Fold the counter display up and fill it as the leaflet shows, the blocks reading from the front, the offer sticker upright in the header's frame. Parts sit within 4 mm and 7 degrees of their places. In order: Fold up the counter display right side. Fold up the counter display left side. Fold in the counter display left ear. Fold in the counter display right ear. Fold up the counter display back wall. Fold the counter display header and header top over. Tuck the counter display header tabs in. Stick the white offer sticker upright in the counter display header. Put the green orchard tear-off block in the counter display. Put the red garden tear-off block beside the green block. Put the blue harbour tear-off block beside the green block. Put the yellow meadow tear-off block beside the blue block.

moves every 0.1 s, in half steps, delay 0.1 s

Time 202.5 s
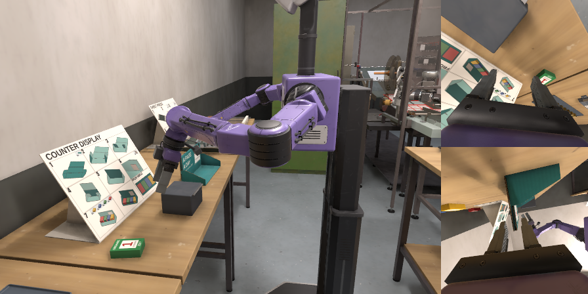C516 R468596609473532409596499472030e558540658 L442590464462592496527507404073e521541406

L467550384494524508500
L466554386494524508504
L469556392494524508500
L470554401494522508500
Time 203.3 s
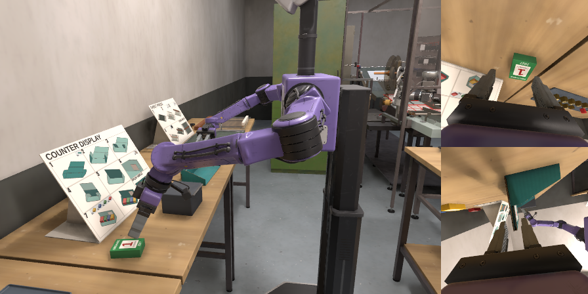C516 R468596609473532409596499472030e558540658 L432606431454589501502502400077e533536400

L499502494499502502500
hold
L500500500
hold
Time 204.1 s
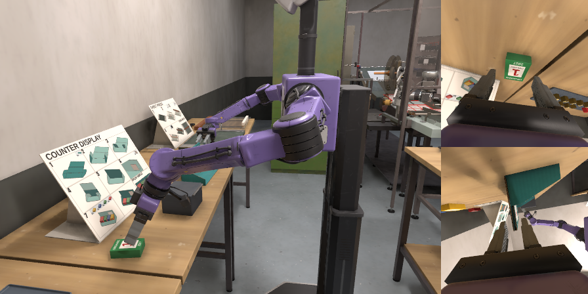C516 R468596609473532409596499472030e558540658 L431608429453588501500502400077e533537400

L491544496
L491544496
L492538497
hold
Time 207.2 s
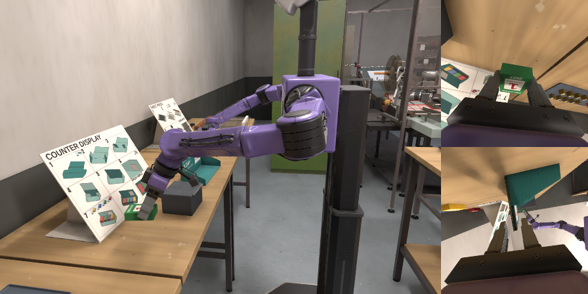C516 R468596609473532409596499472030e558540658 L438597444454589502497501400055e534535399

L556480629500506500500e467524514
Re496496499 L551488626500506500500
L548492622500508500500e453538526
L547494621500508500500
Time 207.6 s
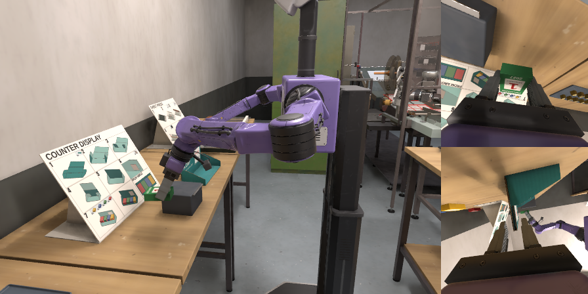C516 R468596609473532409596499472030e558541658 L446594462454589504494501400055e530538401

L548498619500508500500
L545498619502508501500
L543496623502510501500
L542496624502510501500e426544564
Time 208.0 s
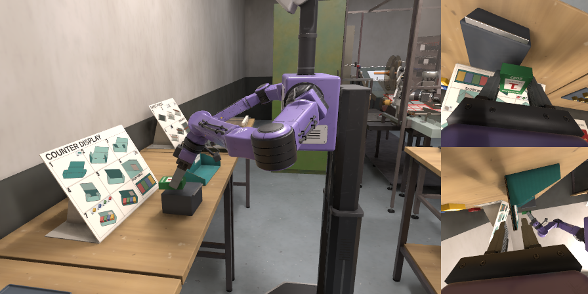C516 R468596609473532409596499472030e557539658 L454593483455589506490501401055e521544407

L542496624500510500500
L542498624500508500500
L540496623500508500500e427530591
L537498624500508500500
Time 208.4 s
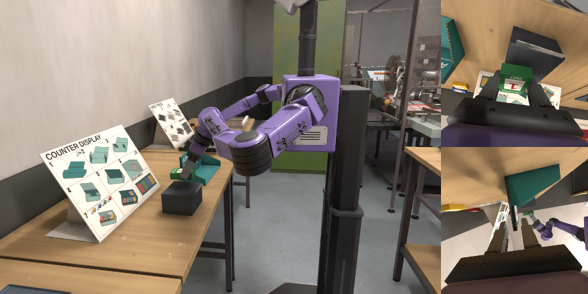C516 R468596609473532409596499472030e558540658 L461593503455589508484501401055e509550418

L535500624501510498500
L534502629502510501500e439516613
R500500500 L533504633502510501500
L536506637502508501500e452516629
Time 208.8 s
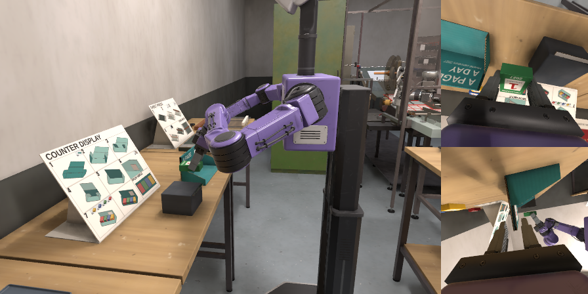C516 R468596609473532409596499472030e557539658 L467593523456589510480501402055e498554434

L534510636500508500500
L531516629500508500500
L528522620500510500500e489516613
L521532601
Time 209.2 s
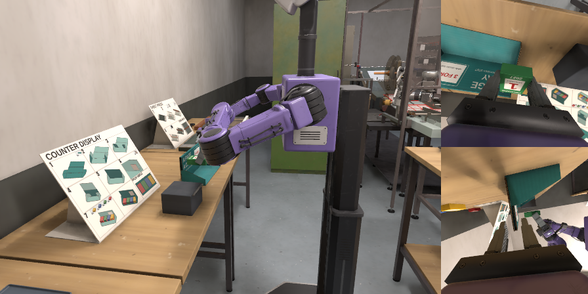C516 R468596609473532409596499472030e558540658 L472594545456589512476501403055e490555455

L515544582503506499500
L504566563
L495586550e523550542
L490590537
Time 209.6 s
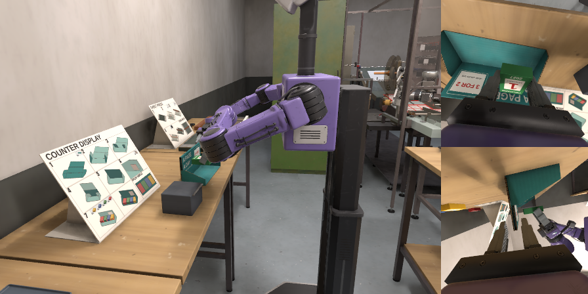C516 R468596609473531409596499472030e557539658 L475601560456589514472501404055e491559469

L489582524
L492554512
hold
hold
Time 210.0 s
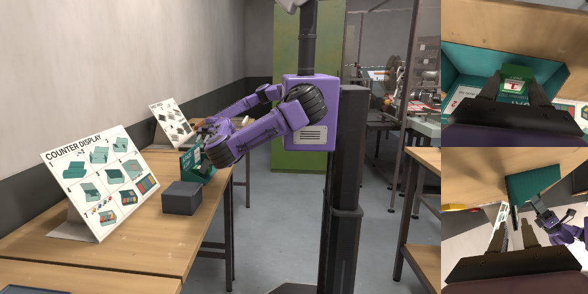C516 R468596609473532409596499472030e557540658 L474614565457589514472502404055e494566474

hold
hold
hold
L498502499
L496504499
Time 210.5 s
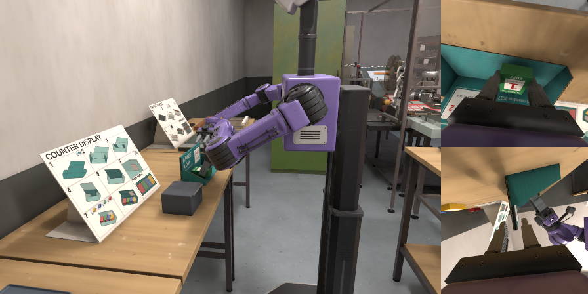C516 R468596609473532409596499472030e557540658 L473615565457589515472502404055e495566473

L492506502
L489506502500498500500
L492506502e504508505
L494506501
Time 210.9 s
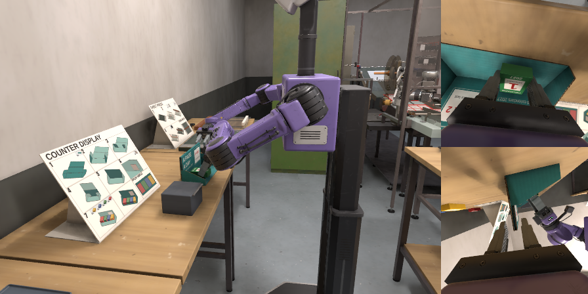C516 R468596609473532409596499472030e557540658 L472616565457589514473502404055e495567474

L498508499
L498506499
L500506500
L500506500
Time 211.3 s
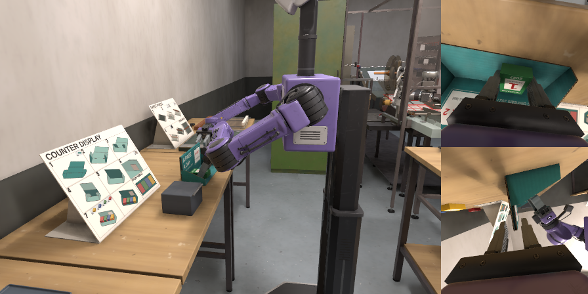C516 R468596609473532409596499472030e558540658 L472617565457589514473502404055e495568474

hold
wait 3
L503500499
L504498498
L506500499
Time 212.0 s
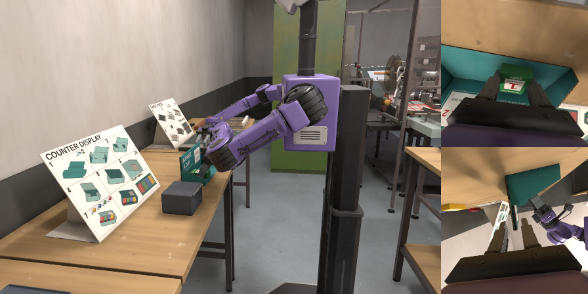C516 R468596609473532409596499472030e558540658 L472618565456589514473502404055e496568474

hold
L503502499
L501504498
hold
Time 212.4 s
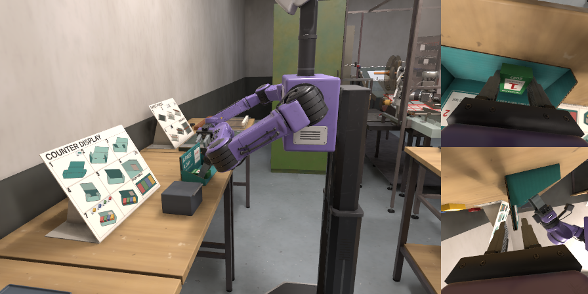C516 R468596609473532409596499472030e558540658 L472618565456589514473502404055e496568474

hold
L500500500500500500500
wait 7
L500500500500500500515
hold
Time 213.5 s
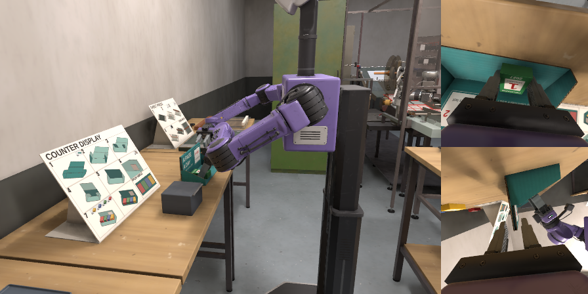C516 R468596609473532409596499472030e558540658 L472618565456589514473502404055e496568474

hold
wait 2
R500496500 L503490499
R502490501 L507478497
R501482503 L511454498
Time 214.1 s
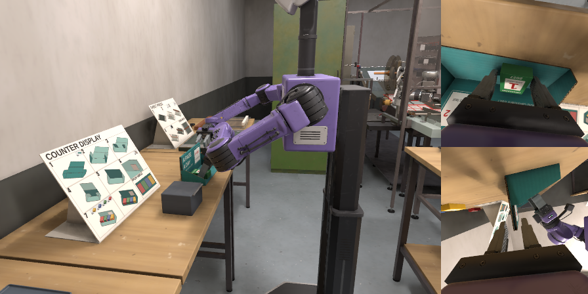C516 R468596609473532409596499472030e558540658 L472617565456589514473502404070e495568474

R502474504 L517432497
R502468504 L521410495e477456502
R504462505500498500504 L523398494
R503460507 L520408492498498499500
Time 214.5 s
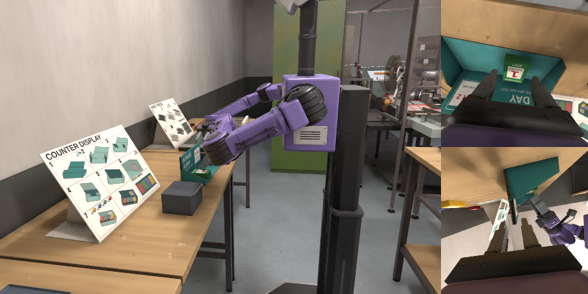C516 R468592610473532409596499472031e559538659 L475606565456589514473502404070e493563474

R501460506 L511432488500496500500
R501462506 L499460473498494499500
R501464503500500500504 L487476455500492500500
R500468500 L477484434500492500500e497494440
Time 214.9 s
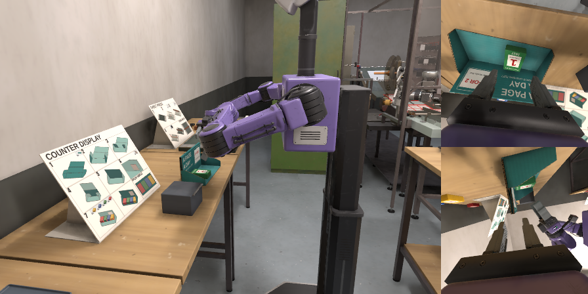C516 R468586611474532409596499472038e561537659 L476596562456589513475501403070e490556473

R500474500 L469486414500492500500
R500478500 L465488397500492500500
R500484500503500499504 L461490382498492499500e514496389
R500486500508500498500 L460492372498490499500
